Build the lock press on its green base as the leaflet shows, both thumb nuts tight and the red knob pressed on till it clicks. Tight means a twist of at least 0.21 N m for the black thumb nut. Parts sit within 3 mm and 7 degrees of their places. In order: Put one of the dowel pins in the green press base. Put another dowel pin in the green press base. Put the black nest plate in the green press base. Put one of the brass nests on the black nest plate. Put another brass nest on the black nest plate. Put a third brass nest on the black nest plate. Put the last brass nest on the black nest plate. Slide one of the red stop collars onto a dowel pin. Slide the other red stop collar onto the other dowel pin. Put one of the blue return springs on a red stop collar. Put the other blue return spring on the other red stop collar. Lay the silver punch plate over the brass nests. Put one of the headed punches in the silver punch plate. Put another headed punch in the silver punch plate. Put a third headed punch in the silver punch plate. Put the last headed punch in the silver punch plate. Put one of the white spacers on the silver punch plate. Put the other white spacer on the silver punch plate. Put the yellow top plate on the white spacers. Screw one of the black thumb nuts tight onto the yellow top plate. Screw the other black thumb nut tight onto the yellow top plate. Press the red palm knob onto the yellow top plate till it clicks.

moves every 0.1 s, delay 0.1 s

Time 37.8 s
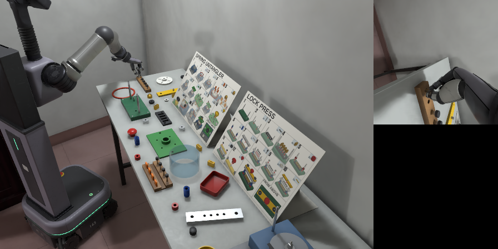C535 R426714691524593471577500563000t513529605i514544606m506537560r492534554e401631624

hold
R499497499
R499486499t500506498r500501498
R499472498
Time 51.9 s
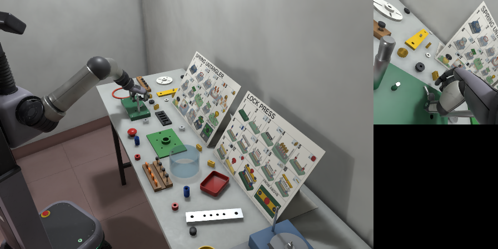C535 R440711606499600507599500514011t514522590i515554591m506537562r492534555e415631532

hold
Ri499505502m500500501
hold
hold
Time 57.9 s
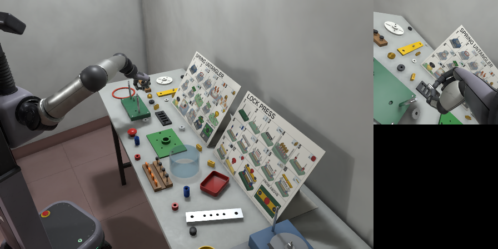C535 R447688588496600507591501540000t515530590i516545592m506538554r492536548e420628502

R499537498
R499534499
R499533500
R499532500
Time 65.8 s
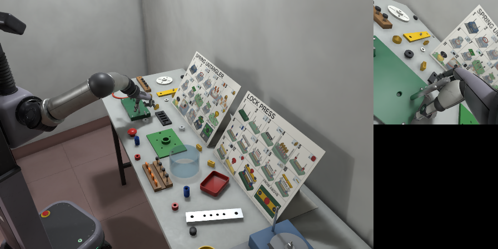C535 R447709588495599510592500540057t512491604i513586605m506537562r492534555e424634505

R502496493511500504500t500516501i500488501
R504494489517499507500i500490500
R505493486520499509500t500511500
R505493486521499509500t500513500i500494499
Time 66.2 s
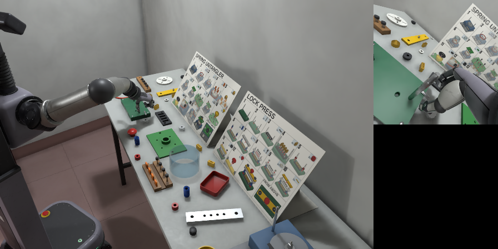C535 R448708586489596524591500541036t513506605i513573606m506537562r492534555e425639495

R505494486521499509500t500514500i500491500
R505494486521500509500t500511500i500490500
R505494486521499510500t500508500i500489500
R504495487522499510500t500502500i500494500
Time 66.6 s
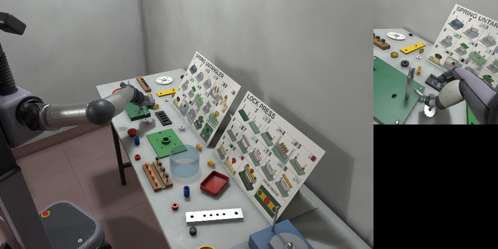C535 R450705581478585548591500541016t513520605i513561606m506537562r492534555e425652479

R504496488522499510500t500503500i500493500
R503503490519500508500t500505499i500493499e488559472
R502514492513500506500t501517495i502482495m500500498r500500498e490539483
R502517495507500503500t500501500i500499500m499500500r500500501
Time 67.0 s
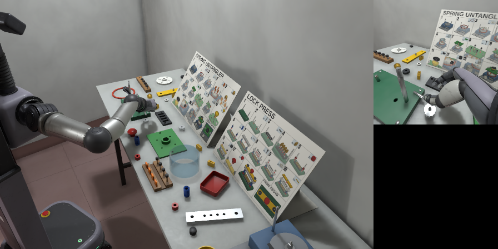C535 R451707578471572563591500542001t513529603i514549603m506537561r492534554e422671469

R501513497r500500501
Rm500500501
hold
Rt500498500
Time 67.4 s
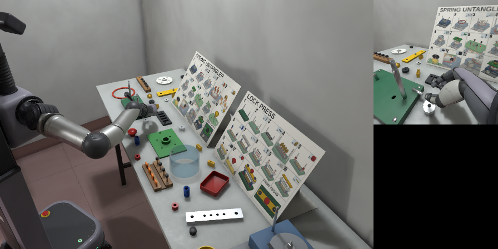C535 R451709578470571564591500542010t513523604i513556606m506537562r492534556e421673468

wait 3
R496504507500504500500
R492509513500508500500
R490513517500509500500
R491515516500507500500
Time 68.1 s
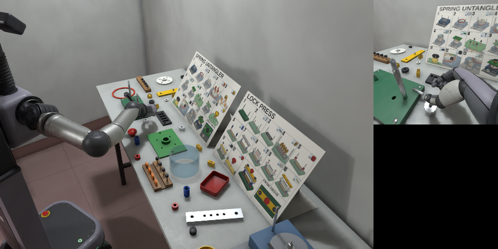C535 R450711580473571565593500538011t513523604i513556606m506537562r492534556e423668471

R493514513
R495513510
hold
hold
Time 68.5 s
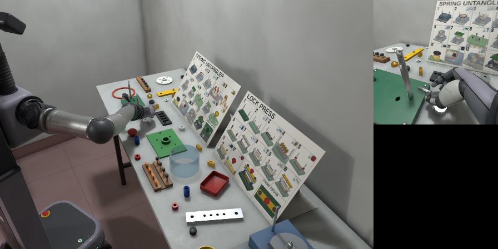C535 R448715584476571566594500533011t513523604i513556606m506537562r492534556e426661477

hold
R498501501
hold
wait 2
R502493495500500499500
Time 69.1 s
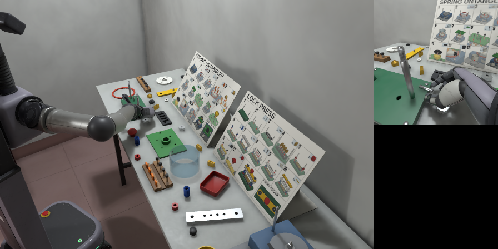C535 R448716584476571567594500533010t513523604i513556606m506537562r492534556e426661477

R504486489t500499501
R506480484
R505479482
R502485487e488533481
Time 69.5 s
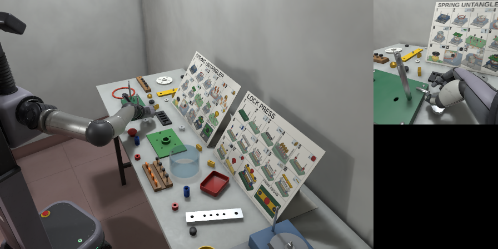C535 R450712581477571567594499533011t512522605i513556606m506537562r492534556e423669470

R500491493e493518491
hold
hold
hold
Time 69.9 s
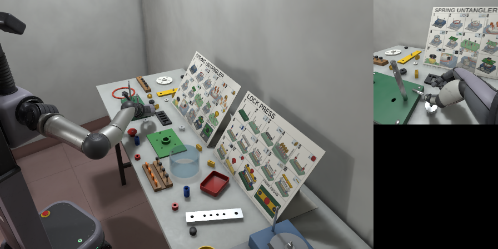C535 R450709578477571567594500533011t512522605i513556606m506537562r492534556e421674468

hold
hold
R498504507500497500500
R497510512500495500500
R496514515
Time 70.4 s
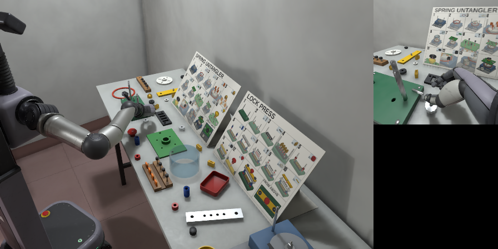C535 R450709579476571566594500535011t512522605i513556606m506537562r492534556e422671469

R495516514500497500500
R495515511
R496512508
R497507505
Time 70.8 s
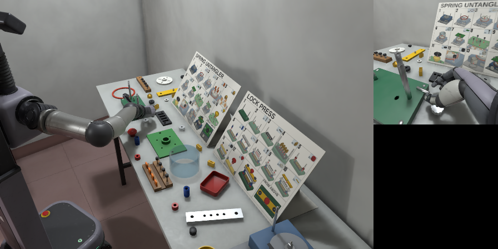C535 R449715583474571565593500538011t512522605i513556606m506537562r492534556e425663475

R498503503
hold
hold
hold
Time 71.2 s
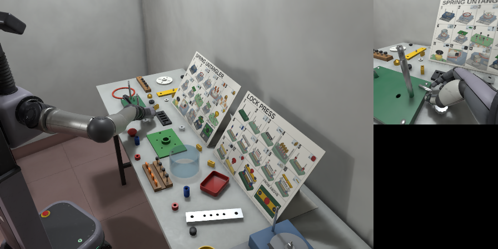C535 R448716584473571566593500538011t512522605i513556606m506537562r492534556e426662476

Rt500506500i500495500
Rt500507500i500494500
Rt500507500i500494500
Rt500507500i501493500
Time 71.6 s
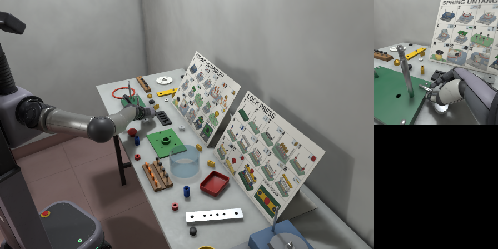C535 R448716584473571566593500538003t513528605i513551606m506537562r492534556e426662476

Rt500506500i501494500
Rt500507499i501493499
Rt501505498i501495498r500500499
Rt501506497i501494497m500500498r500500498
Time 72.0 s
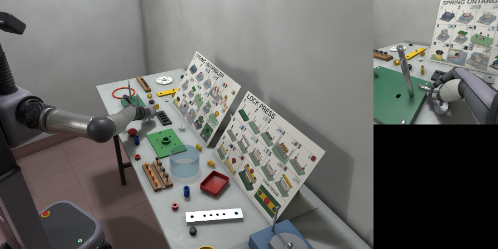C535 R448716584473571566593500538000t512531605i513548606m506537562r492534556e426662476

Ri501494498m500500497
Rr500500497
Rm500500497
hold
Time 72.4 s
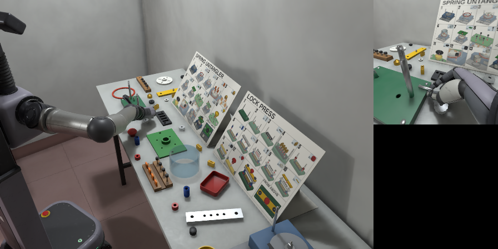C535 R448716584473571566593500538000t513532604i513548606m506537559r492534553e426662476

hold
R499497501t500505499r500501499
R499493501
R499487501500499500500
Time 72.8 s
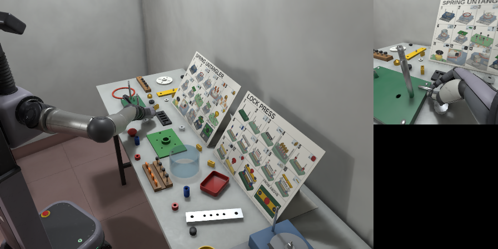C535 R448715584473571566593500538000t513531605i513548606m506537558r492535551e426662476

R499482500
R499479500
R499478500
R499484501
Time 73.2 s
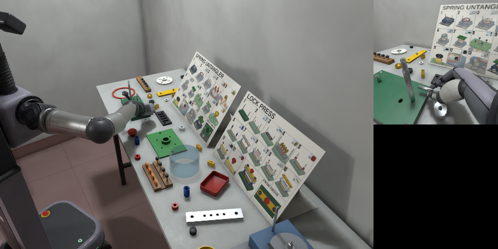C535 R448709584473571565592500538000t512531605i514548606m506537558r492535551e425662474

R499490501
hold
hold
hold
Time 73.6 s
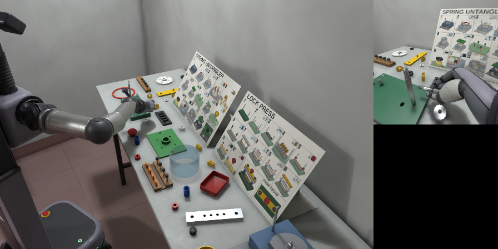C535 R448707584473571565592500539000t512531605i514548606m506537558r492535551e424662474

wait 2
R505499496495499495500
R510498493489497491500e500498500
R515498490485496486500e501496503
R516497489483495485500e501493504
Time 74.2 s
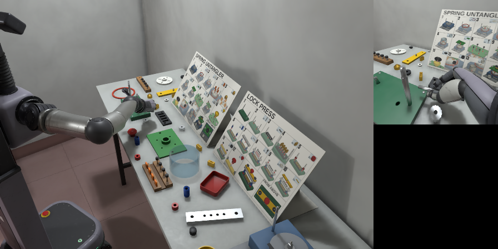C535 R451707582477578559591496541000t512531605i514548606m506537558r492535551e424661474

R516498488482495484500e501490504
R516497488482495484500e501488506
R516498488482495484500
R517498489482495484500t502505499
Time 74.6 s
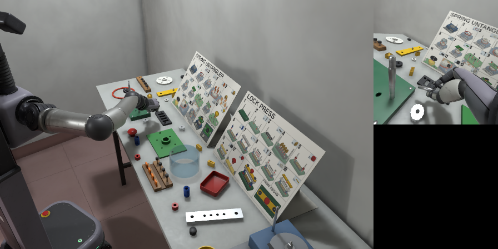C535 R457707578489590541587489547000t512531605i514548606m506537558r492535551e425658475

R517498489482495484500
R516498489482495484500
R516499489482494484500
R515499489483495485500
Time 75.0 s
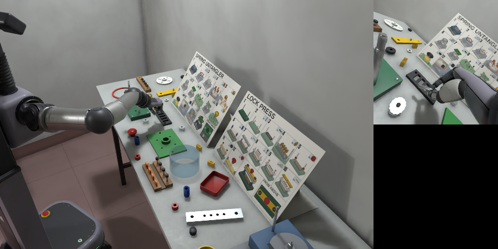C535 R464707573506598520581484556000t514531605i514548606m506537558r492535551e425652478

R511499492487496489500
hold
hold
hold
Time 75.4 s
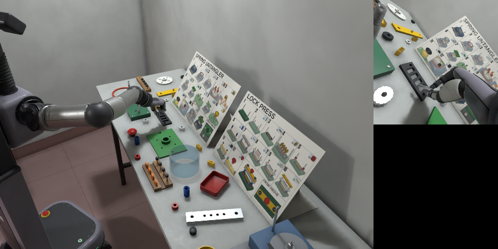C535 R466707571513599512578483560000t514531605i514548606m506537558r492535551e425649480

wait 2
R499498500
R499494500e500498499
R499487500t500505498e500491499
R499479501e500484499
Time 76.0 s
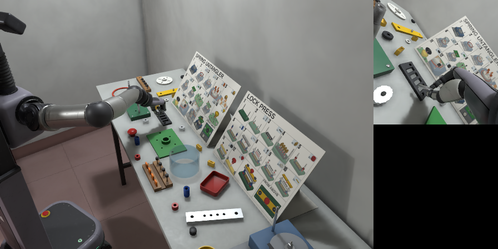C535 R466706571513599512579483559000t514531605i514548606m506537558r492535551e425648480

R499472501e500478499
R499469501e500475499
R499469500e500473499
R499470500e500472499
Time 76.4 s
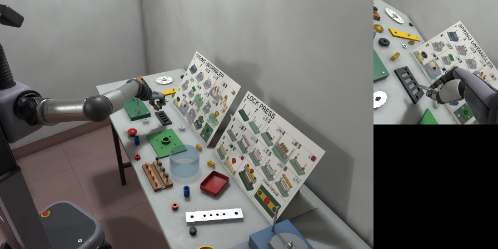C535 R466697571513599512579483560000t513531605i514547606m506537558r492535551e425641480

R499471500e500471499
R499470500e500470500
R499469500e500470500
R499469501e500470500
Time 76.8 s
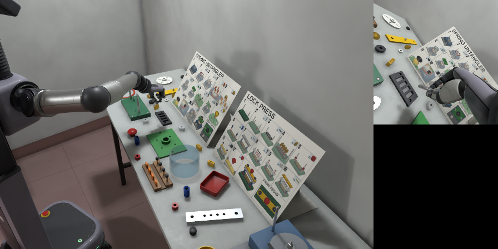C535 R466686571513599512579483559000t513531605i514547606m506537558r492535551e425631480

R499470501e500471500
R499470501e500472500
R499472500e500473500
R499471500e500473499
